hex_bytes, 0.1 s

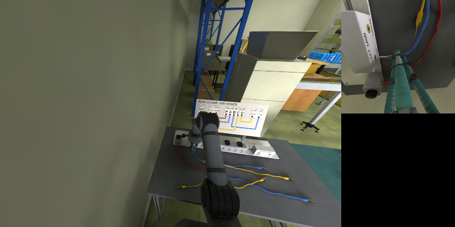R 185 805 598, 0 100 0, 54 0 -84, 18. Base. Camera 856, 0 58 81, 100 0 0

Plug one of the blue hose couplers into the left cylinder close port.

81C7D68008008007E5EC0800800800
